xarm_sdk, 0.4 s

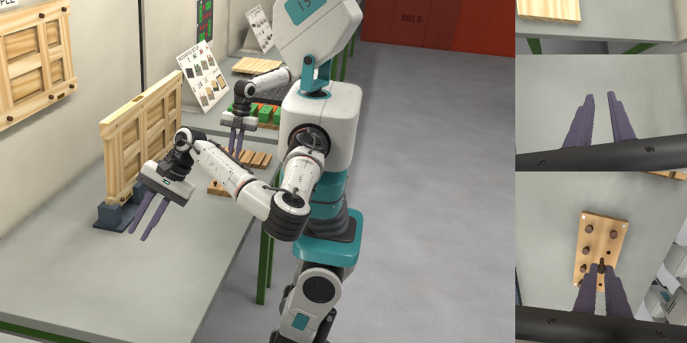R 362 -223 98, 6 25 -97, -100 -4 -7, 13. L 401 487 214, 40 28 -87, 91 2 42, 23. Base. Camera -90 1496 939, 18 -88 -45, -97 -23 6
right.set_servo_cartesian([361.6, -222.6, 97.6, -175.7, 14.1, -86.5])
right.set_gripper_position(83)
left.set_servo_cartesian([400.9, 487.1, 213.6, 154.2, -14.1, 97.9])
left.set_gripper_position(150)
base.move(0.0, 0.0, 0.0)

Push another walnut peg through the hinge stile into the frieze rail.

right.set_servo_cartesian([395.5, -225.5, 105.1, -158.3, 5.4, -68.3])
right.set_gripper_position(0)
left.set_servo_cartesian([401.1, 487.2, 214.5, 154.2, -14.2, 97.9])
base.move(0.2, 0.0, 0.0)
